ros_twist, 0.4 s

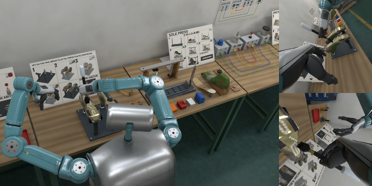R 555 53 293, 79 -15 -59, 14 99 -7, 8, tips 15 34 124, 21 58 125, 5 56 127. L 515 260 292, 0 0 -100, -42 91 0, 85, tips 15 3 125, 21 -97 125, 4 -97 125. Base. Camera -572 400 1433, 60 -38 -70, -45 -89 9

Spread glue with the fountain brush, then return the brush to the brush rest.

right_twist: {linear: {x: 0.001, y: 0.000, z: 0.012}, angular: {x: 0.00, y: 0.00, z: 0.00}}
right_gripper: {position: 0.000}
right_thumb: {thumb_x: 0.000, thumb_y: 0.000, thumb_z: 0.000}
right_index: {index_x: 0.000, index_y: 0.000, index_z: 0.000}
right_middle: {middle_x: 0.000, middle_y: 0.000, middle_z: 0.000}
left_twist: {linear: {x: 0.000, y: 0.000, z: 0.000}, angular: {x: 0.00, y: 0.00, z: 0.00}}
left_gripper: {position: 0.085}
left_thumb: {thumb_x: 0.000, thumb_y: 0.000, thumb_z: 0.000}
left_index: {index_x: 0.000, index_y: 0.000, index_z: 0.000}
left_middle: {middle_x: 0.000, middle_y: 0.000, middle_z: 0.000}
cmd_vel: {linear: {x: 0.000, y: 0.000}, angular: {z: 0.000}}
